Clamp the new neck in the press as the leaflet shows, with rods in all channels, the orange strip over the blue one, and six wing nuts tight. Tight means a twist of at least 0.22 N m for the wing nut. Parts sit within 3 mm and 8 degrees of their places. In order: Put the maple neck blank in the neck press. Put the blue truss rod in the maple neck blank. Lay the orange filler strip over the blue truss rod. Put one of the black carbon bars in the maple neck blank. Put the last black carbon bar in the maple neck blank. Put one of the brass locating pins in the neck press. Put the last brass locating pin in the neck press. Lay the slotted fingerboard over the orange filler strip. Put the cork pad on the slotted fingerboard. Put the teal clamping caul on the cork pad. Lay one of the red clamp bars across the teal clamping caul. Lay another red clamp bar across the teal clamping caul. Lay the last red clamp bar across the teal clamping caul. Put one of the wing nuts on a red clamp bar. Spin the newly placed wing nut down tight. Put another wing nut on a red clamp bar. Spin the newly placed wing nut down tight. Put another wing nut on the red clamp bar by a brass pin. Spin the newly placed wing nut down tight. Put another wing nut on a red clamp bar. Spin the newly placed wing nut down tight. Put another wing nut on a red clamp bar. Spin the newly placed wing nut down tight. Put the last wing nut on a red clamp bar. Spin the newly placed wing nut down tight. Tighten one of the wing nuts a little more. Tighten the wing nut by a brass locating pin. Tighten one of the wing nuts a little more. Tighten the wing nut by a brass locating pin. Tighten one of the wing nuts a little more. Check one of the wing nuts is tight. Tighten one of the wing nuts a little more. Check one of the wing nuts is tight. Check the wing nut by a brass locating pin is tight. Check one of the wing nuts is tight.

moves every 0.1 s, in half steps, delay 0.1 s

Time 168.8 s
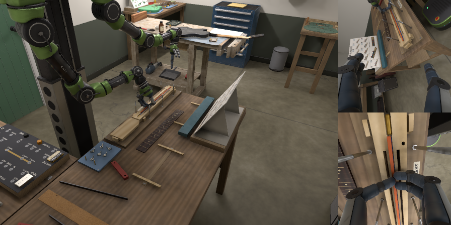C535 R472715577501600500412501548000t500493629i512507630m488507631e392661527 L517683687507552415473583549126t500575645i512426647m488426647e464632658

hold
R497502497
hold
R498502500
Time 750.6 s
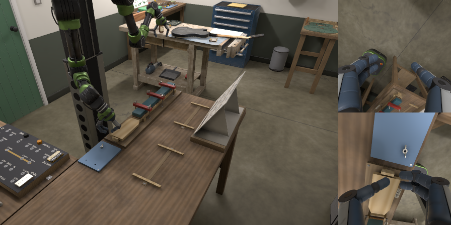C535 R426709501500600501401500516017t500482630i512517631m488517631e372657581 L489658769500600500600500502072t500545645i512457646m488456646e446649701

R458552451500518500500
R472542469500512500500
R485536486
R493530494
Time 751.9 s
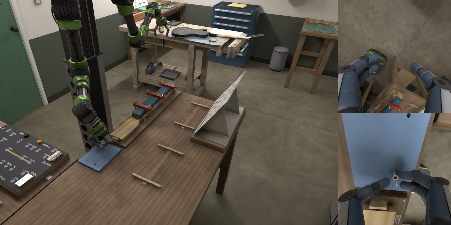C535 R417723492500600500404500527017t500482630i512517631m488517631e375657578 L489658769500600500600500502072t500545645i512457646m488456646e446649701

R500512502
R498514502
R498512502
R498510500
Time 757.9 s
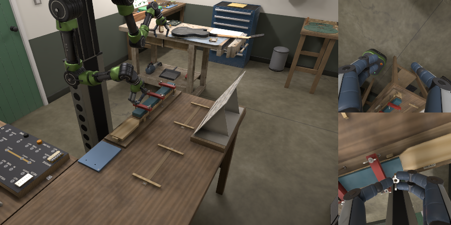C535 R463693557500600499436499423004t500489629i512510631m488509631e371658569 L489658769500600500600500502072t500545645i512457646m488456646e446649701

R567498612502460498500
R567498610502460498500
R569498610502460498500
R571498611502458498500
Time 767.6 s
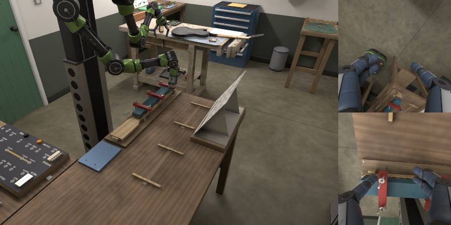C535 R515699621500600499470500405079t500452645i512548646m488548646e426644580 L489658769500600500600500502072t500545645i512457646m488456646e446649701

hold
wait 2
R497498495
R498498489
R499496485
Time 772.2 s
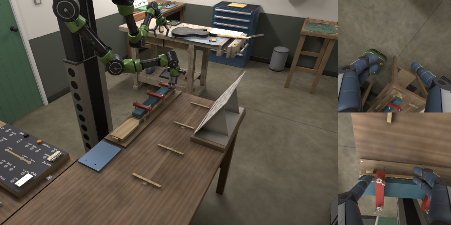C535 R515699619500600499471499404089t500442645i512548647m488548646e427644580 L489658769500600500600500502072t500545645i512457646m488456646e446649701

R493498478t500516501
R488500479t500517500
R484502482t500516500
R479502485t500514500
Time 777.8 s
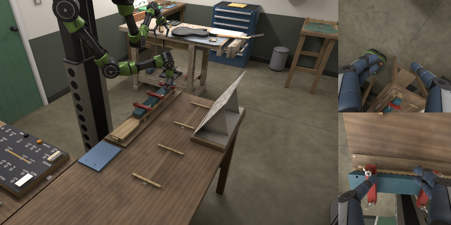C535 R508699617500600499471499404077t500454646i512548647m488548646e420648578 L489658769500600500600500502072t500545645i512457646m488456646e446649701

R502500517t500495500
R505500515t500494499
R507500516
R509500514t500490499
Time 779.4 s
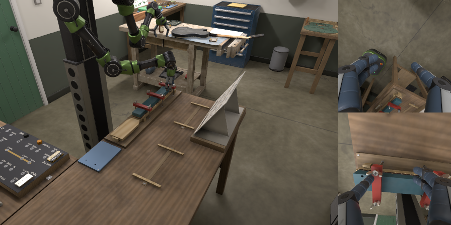C535 R510699620499600500472499404083t500447645i512548647m488548646e422646579 L489658769500600500600500502072t500545645i512457646m488456646e446649701

R499500504
R499500504
hold
R500498500
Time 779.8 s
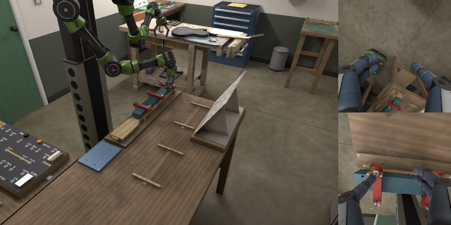C535 R510699621498600500472499404081t500450645i512548647m488548646e423646579 L489658769500600500600500502072t500545645i512457646m488456646e446649701

R502498498
R507498497
R506498499
R506498499
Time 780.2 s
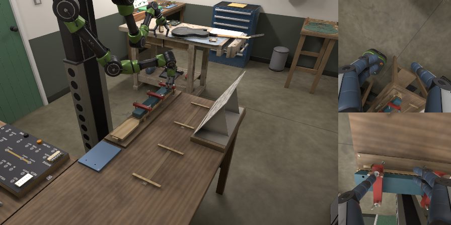C535 R510699621498600500472499404081t500450645i512548647m488548646e423646580 L489658769500600500600500502072t500545645i512457646m488456646e446649701

R506498499t500501501
R507498497
R507498497
hold
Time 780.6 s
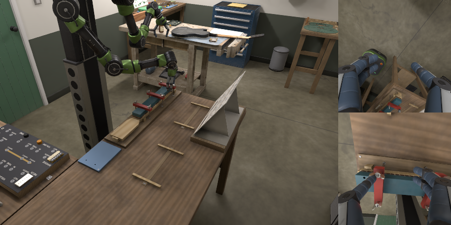C535 R512699621498600500473499404080t500451646i512548647m488548646e425645580 L489658769500600500600500502072t500545645i512457646m488456646e446649701

R505500497t500501500
hold
hold
hold
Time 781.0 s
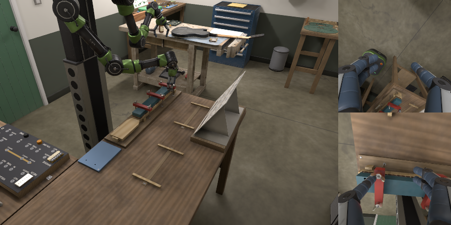C535 R512699621498600500473499404081t500450646i512548647m488548646e425645580 L489658769500600500600500502072t500545645i512457646m488456646e446649701

hold
R501498496
R505500495t500502499
R510500494
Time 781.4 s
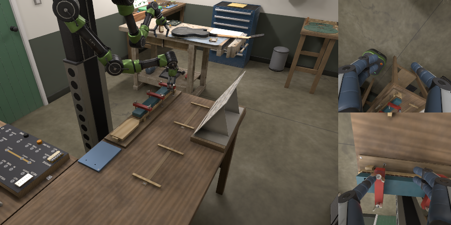C535 R513699621498600500473499404081t500450646i512548647m488548646e425645580 L489658769500600500600500502072t500545645i512457646m488456646e446649701

R510500490
R511498488
R510498484t500503500
R508496483
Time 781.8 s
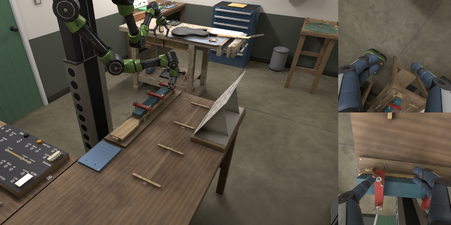C535 R514700620498600500473499404081t500450645i512548647m488548646e427644580 L489658769500600500600500502072t500545645i512457646m488456646e446649701

R503498480
R500498482t500504501
R496498481
R494498482
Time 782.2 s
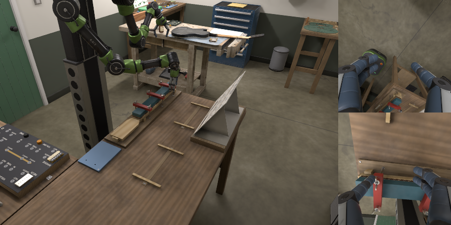C535 R516699618499600500473499404081t500450645i512548647m488548646e427644579 L489658769500600500600500502072t500545645i512457646m488456646e446649700

R489498483t500505501
R487500485
R487500487
R484500488t500505500
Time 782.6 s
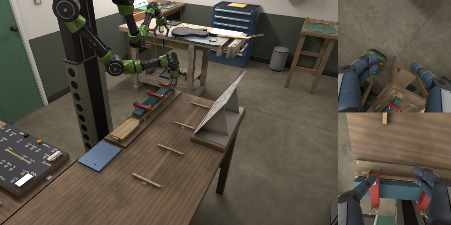C535 R515699615499600500472499404081t500450646i512548647m488548646e426644578 L489658769500600500600500502072t500545645i512457646m488456646e446649700

R482500490
R479500491
R479498495
R480498497t500502500
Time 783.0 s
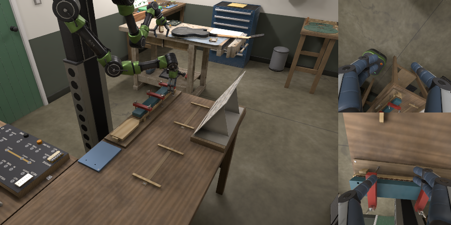C535 R513699614499600500472499404078t500453646i512548647m488548646e424646577 L489658769500600500600500502072t500545645i512457646m488456646e446649700

R481500502t500501500
R483500504t500499500
R484500509
R486500509t500498500
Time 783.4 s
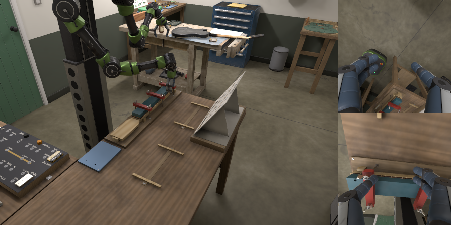C535 R510699614499600500472499404077t500454646i512548647m488548646e422647577 L489658769500600500600500502072t500545645i512457646m488456646e446649701

R487498511t500497500
R489498514
R490498516t500496499
R494498517t500496499
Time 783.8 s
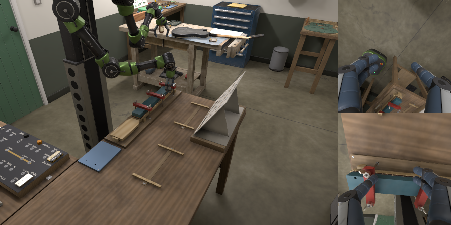C535 R509699615499600499472499404077t500454646i512548647m488548646e421647577 L489658769500600500600500502072t500545645i512457646m488456646e446649701

R496498518t500495499
R500498516
R503498515t500494500
R507498514t500493500
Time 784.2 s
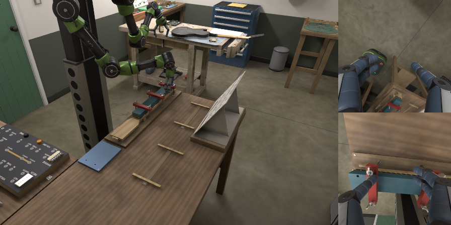C535 R508699618498600499472499404077t500454645i512548647m488548646e421647578 L489658769500600500600500502072t500545645i512457646m488456646e446649701

R509498512
R512498511t500493500
R514498509t500493500
R517500508
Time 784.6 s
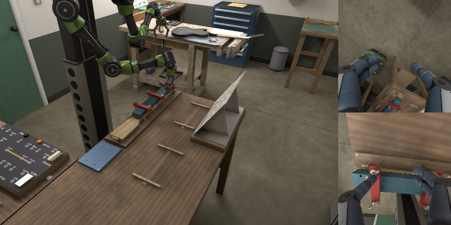C535 R509700620498600500472499404079t500452645i512548647m488548646e423646579 L489658769500600500600500502072t500545645i512457646m488456646e446649701

R518498504
R516496500
R515496495
R512496492t500500499
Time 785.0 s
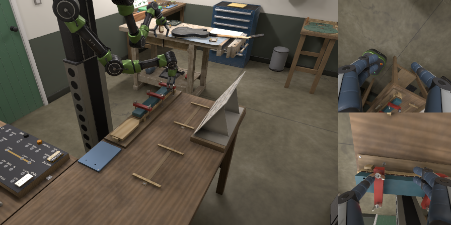C535 R512700621498600499473499404084t500447646i512548647m488548646e425645580 L489658769500600500600500502072t500545645i512457646m488456646e446649701

R510496490t500502500
R511496488t500503500
R509496486t500504500
R507498485t500505500
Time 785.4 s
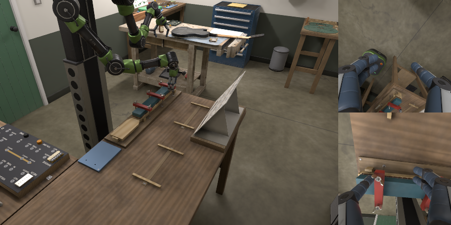C535 R514700620498600500473499404085t500446645i512548647m488548646e427644580 L489658769500600500600500502072t500545645i512457646m488456646e446649701

R504498482t500505500
R502498482t500506500
R498498481
R496498483t500506501
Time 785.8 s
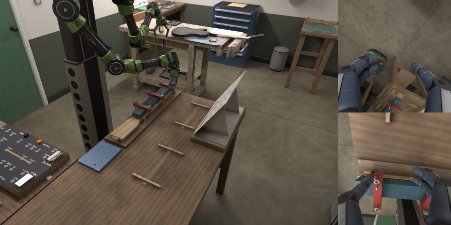C535 R515700618498600500473499404083t500448645i512548647m488548646e427644579 L489658769500600500600500502072t500545645i512457646m488456646e446649701

R491498484t500506501
R489498485t500507501
R487498485
R485500486
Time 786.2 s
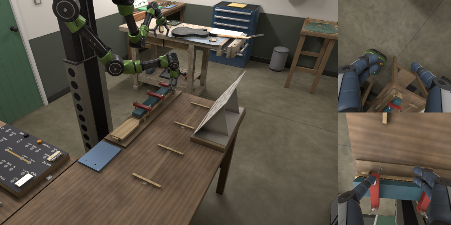C535 R515699615499600500472499404081t500450645i512548647m488548646e426644578 L489658769500600500600500502072t500545645i512457646m488456646e446649700

R482500490t500505500
R481500494
R480500497t500503500
R482498500t500501500
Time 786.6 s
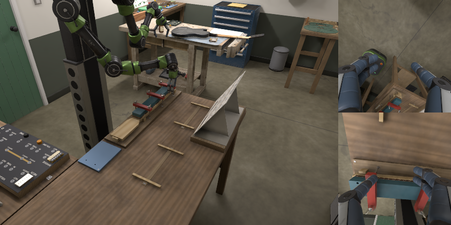C535 R513700614499600500472499404077t500454646i512548647m488548646e424646577 L489658769500600500600500502072t500545645i512457646m488456646e446649700

R481498502
R483498504t500499500
R484498507t500498500
R486498509t500497500
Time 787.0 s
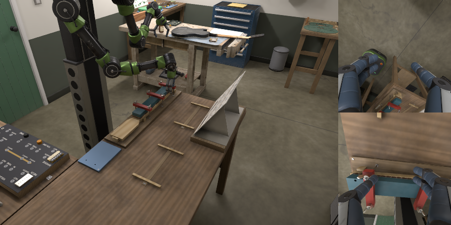C535 R510700614499600500472499404076t500455646i512548647m488548646e422647577 L489658769500600500600500502072t500545645i512457646m488456646e446649701

R487498511t500496500
R489498514
R492500517t500496500
R494500517t500495500
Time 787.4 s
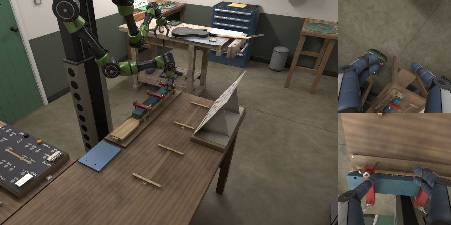C535 R509699615499600499472499404077t500454646i512548647m488548646e421647577 L489658769500600500600500502072t500545645i512457646m488456646e446649701

R496500518t500495499
R498500518t500494499
R500500516t500493499
R505500515
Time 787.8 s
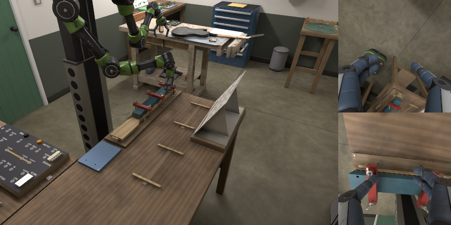C535 R509700617499600500472499404076t500455645i512548647m488548646e421647578 L489658768500600500600500502072t500545645i512457646m488456646e446649701

R507498516t500490500
R511498515t500489500
R515498514t500487500
R518498510t500484499
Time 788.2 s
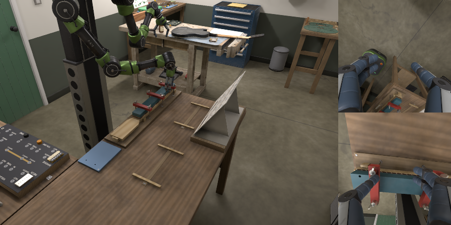C535 R509700619498600500472499404073t500458645i512548647m488548646e422646579 L489658768500600500600500502072t500545645i512457646m488456646e446649701

R498500500t500481499
Rt500479499
Rt500478498
R499500504500502500500t500479498
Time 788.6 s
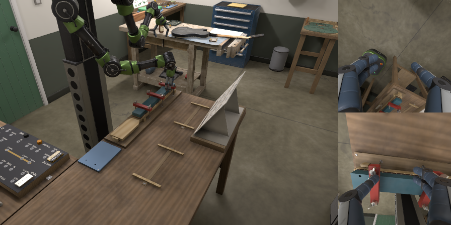C535 R509700619498600500473499404074t500457646i512548647m488548646e422646579 L489658769500600500600500502072t500545645i512457646m488456646e446649701

Rt500479497
Rt500479497
Rt500479497
hold
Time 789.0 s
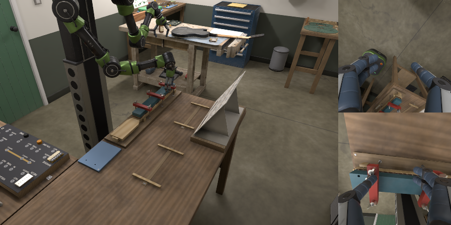C535 R508700618498600500472499404082t500449645i512548647m488548646e422647579 L489658768500600500600500502072t500545645i512457646m488456646e446649701

Rt500490498
Rt500496499
Rt500503501
Rt500507502
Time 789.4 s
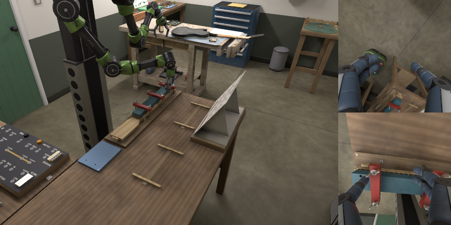C535 R509700620498600500472499404096t500435643i512548647m488548646e422647579 L489658769500600500600500502072t500545645i512457646m488456646e446649701

Rt500510502
Rt500512502
Rt500514502
Rt500515502
